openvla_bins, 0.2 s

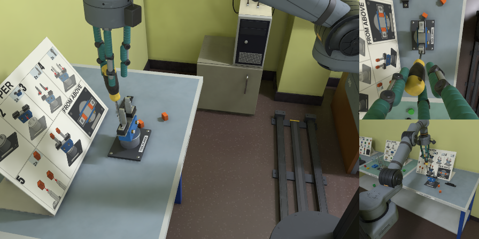R -157 -109 790, -7 75 66, 86 -29 43, 38. Base. Camera 733, -1 -75 -67

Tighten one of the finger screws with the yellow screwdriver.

128 130 133 124 186 180 63 128 128 128
